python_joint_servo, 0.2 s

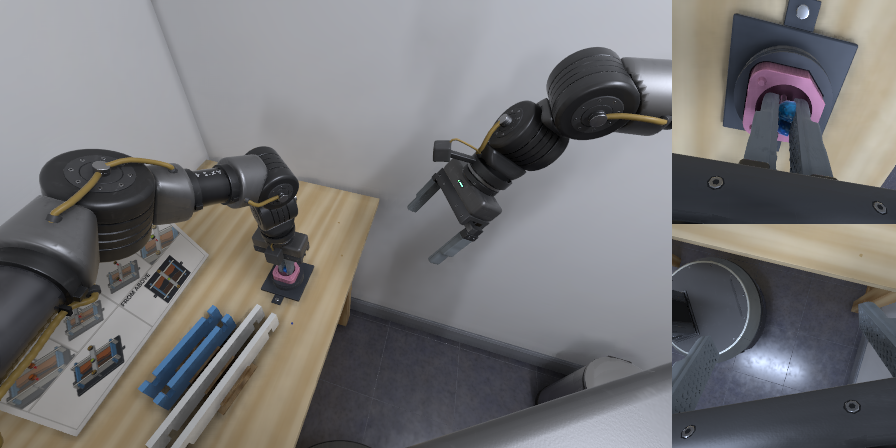R joints 106 63 -106 126 -56 15 73, 436 -263 255, 6 50 -87, 99 -11 0, 110. L joints 84 -9 -115 59 -66 7 128, 558 -9 50, 1 0 -100, -54 -84 0, 10. Torso joints 789. Base. Head -14 49. Camera 126 -20 682, 64 -16 -75, -25 -97 0
right.servo_j([1.857, 1.101, -1.850, 2.192, -0.974, 0.267, 1.277])
right.gripper.move(0.110)
left.servo_j([1.473, -0.153, -2.012, 1.033, -1.148, 0.121, 2.235])
left.gripper.move(0.010)
torso.move(0.789)
base.move(0.000, 0.000, 0.000)
head.move(-0.251, 0.852)

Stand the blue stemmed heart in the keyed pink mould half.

left.servo_j([1.470, -0.155, -2.014, 1.028, -1.146, 0.121, 2.232])
left.gripper.move(0.000)
head.move(-0.249, 0.851)
